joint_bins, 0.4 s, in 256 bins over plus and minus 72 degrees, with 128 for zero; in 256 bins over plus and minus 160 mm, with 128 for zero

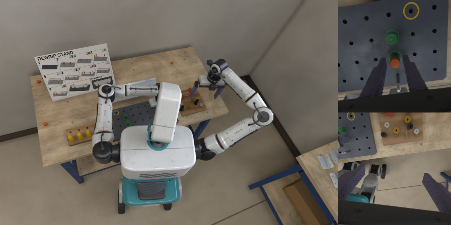R joints -16 132 40 105 -47 94 -142, 372 -292 294, 0 0 -100, 0 -100 0, 128. L joints 93 4 -95 91 93 -86 103, 400 -53 44, 0 0 -100, 28 -96 0, 36. Torso joints 356. Base. Camera -295 123 1328, 47 -17 -87, -8 -99 15

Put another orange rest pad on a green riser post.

128 128 128 128 128 128 128 255 131 128 131 128 131 124 128 73 128 128 128 128
